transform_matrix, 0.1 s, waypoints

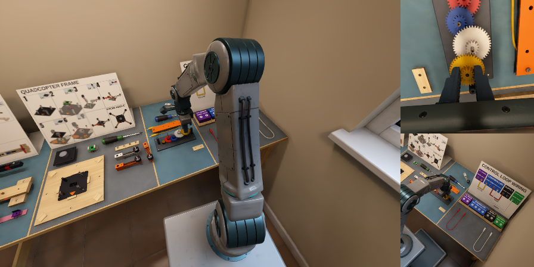R 540 43 67, 1 -1 -100, 100 5 1, 18. Base. Camera -2 127 643, 63 -20 -75, -29 -96 0
matrix: -0.049 0.999 0.008 0.540 0.999 0.049 -0.005 0.043 -0.006 0.008 -1.000 0.067; gripper: 0.018
base: 0.000 0.000 0.000

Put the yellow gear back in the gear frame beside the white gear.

matrix: -0.052 0.999 0.007 0.540 0.999 0.052 -0.005 0.043 -0.006 0.007 -1.000 0.057; gripper: 0.000
